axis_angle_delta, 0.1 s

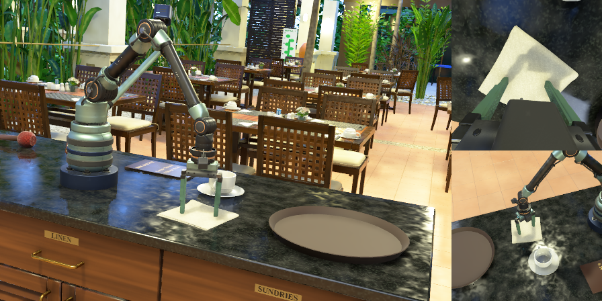R 415 -78 15, 0 0 -100, 95 32 0, 80. Camera 968 -1354 492, -35 91 -21, 92 37 8

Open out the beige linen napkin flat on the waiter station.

position: 0.0 0.2 -0.1; rotation: 0.00 0.00 -1.00 3.2; gripper: 8.0
